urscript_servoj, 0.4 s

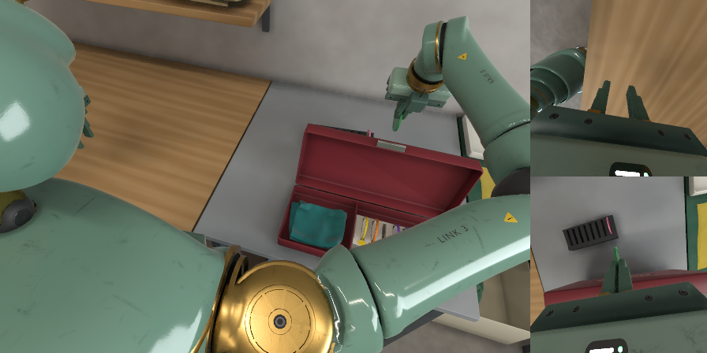R joints 117 63 -99 84 -119 93 -4, 600 -438 246, 35 -2 -94, -5 -100 0, 3. L joints 84 64 -69 116 129 -122 0, 448 309 157, -1 0 -100, 100 -5 -1, 30. Torso joints 264. Base. Camera 9 -239 686, 61 12 -78, 20 -98 1
servoj([2.0507, 1.0989, -1.7336, 1.4594, -2.0786, 1.6187, -0.0731]) # right
rq_move(248) # right
servoj([1.4638, 1.1191, -1.2025, 2.0226, 2.2430, -2.1291, -0.0075]) # left
rq_move(185) # left
set_torso([0.264])
set_base([0.000, 0.000, 0.0000])

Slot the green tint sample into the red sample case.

servoj([2.2311, 1.3667, -1.7535, 1.7249, -2.1614, 1.9139, -0.1943]) # right
rq_move(255) # right
servoj([1.4644, 1.1187, -1.2030, 2.0226, 2.2428, -2.1301, -0.0065]) # left
set_base([0.000, 0.000, -0.0003])
